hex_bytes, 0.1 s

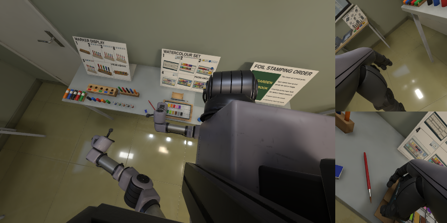R -58 843 286, -2 100 -3, 8 3 100, 25, tips 15 18 124, 23 74 125, 5 43 74, -11 40 66, -27 38 59. L -449 828 59, 0 100 0, 98 0 -19, 96, tips 15 12 123, 26 -105 124, 5 -106 125, -16 -106 122, -40 -102 103. Base. Camera 888, 0 95 31, 100 0 0

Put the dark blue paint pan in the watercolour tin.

92580E8057F87F9768BD2800800800800800800800800800800800800800800800800800800800800800000800800800800800800800800800800800800800800800800800800
